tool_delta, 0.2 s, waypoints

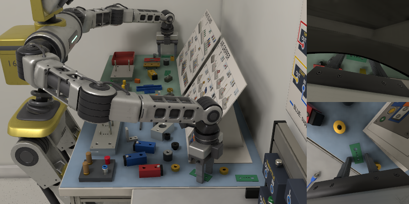R 129 664 823, 0 100 0, 59 0 81, 41. L 57 663 1828, 0 99 11, 100 0 -5, 73. Base. Camera 676, -1 46 89, 100 3 0

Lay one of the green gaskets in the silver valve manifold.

R500500501500500500499 L500501501500500500501 B500500500
